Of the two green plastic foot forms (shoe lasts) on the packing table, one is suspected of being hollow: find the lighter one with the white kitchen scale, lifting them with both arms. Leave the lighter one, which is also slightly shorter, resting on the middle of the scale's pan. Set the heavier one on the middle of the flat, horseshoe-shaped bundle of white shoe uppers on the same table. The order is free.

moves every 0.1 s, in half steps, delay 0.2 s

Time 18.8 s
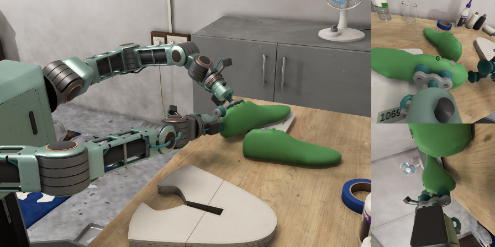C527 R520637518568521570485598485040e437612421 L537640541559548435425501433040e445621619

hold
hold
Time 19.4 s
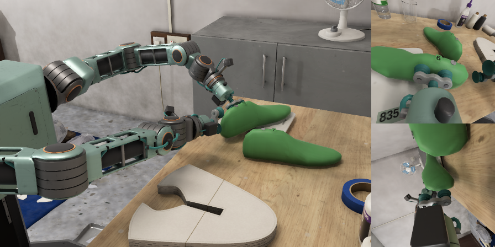C527 R519637517568521570485598485040e436612419 L536640542558549435425500433040e444621619

L474482497
L483490496
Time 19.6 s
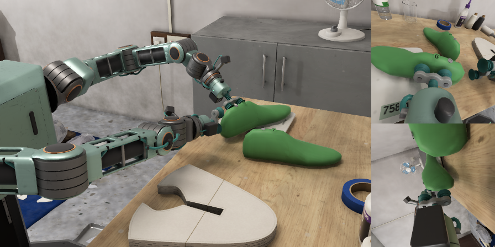C527 R519637517568521570485598485040e436612419 L533637542558549435425500433040e443623619

hold
hold
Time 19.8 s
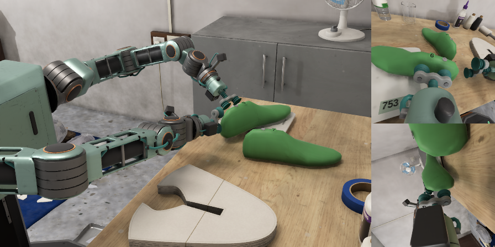C527 R519637517568521570485598485040e436612419 L531636542558549435425500433040e442624620

hold
L516508500500508500500
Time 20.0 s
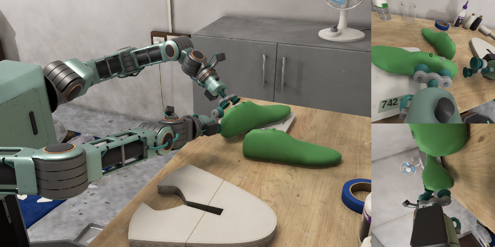C527 R519637517568521570485598485040e436612419 L531636542558549435425500433040e442624620

L528514500500514500500
L525514495500510500500
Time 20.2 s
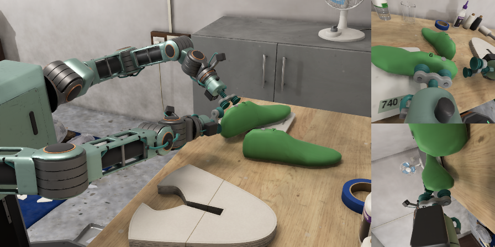C527 R519637517568521570485598485040e436612419 L533637542555549433423500437040e443623619

L516512490
R498498499 L509506489
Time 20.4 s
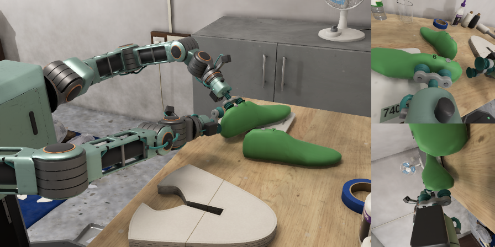C527 R520637517568521570485598485040e436612419 L536639542553549431421500439040e445620619

L505504491
L504504495
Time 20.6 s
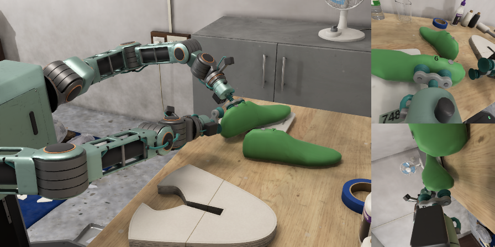C527 R519637517568521570485598485040e436612419 L537639540553549431421500439040e446619618

L501502498500502500500
hold
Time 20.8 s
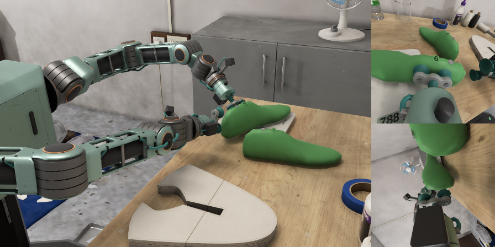C527 R519637517568521570485598485040e436612419 L537640540553549431421500439040e446618618

L501500498500500500460
hold
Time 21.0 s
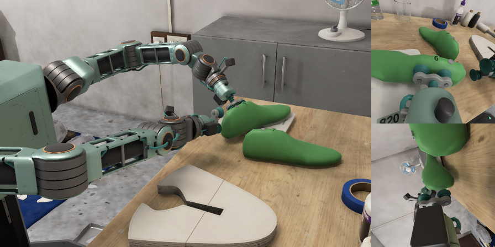C527 R519637517568521570485598485040e436612419 L537640540553549430420500439040e446618618

hold
hold
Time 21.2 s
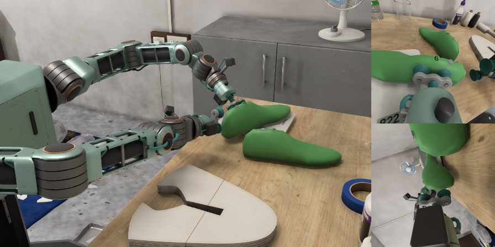C527 R519637517568521570485598485040e436612419 L537640540553549431421500439040e446618618

hold
hold
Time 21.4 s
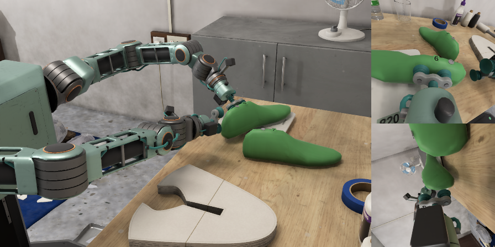C527 R519637517568521570485598485040e436612419 L537640540553548431421500439000e446618618

hold
hold
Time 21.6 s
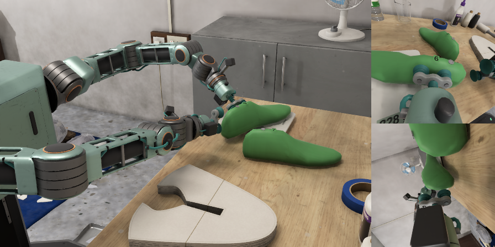C527 R519637517568521570485598485040e436612419 L537640540554548431421501439000e446618618

R506500508 L496502499500496503500
R516502516 L491504498500492503500
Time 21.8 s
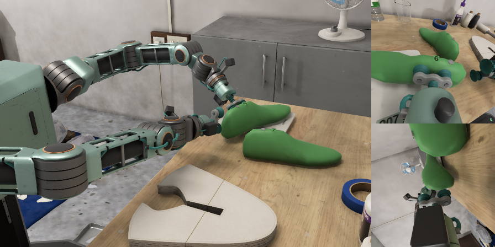C527 R519637517568521570485598485040e436612419 L537640540554548431421501439000e446618618

R522506521 L490504499500492503500
R524508525 L491504498500494503500
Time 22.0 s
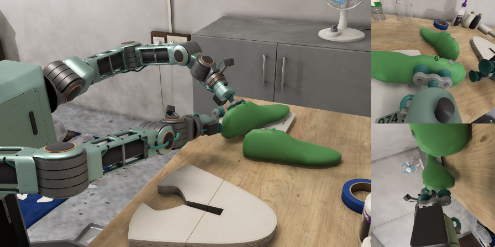C527 R521637518568521570485598485040e437612422 L536640539557548433423501436000e445620619

R521508522
R516506516
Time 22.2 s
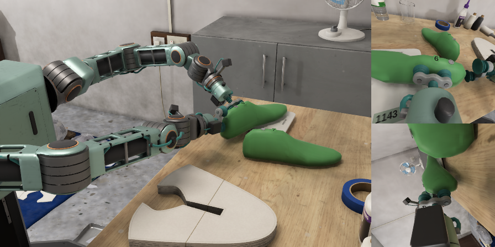C527 R524638522568521570485598485040e437613426 L535640539559547435426501433000e444621619

hold
R503500503 L498500499
